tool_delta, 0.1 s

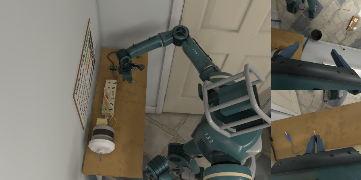R -3 1349 924, 17 99 0, -3 0 -100, 9. L 89 1144 302, 0 100 0, -6 0 -100, 110. Base. Camera 1405, 2 84 54, 100 -2 0

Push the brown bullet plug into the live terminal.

R491501491501482501492 L500500500500500500500 B500500500
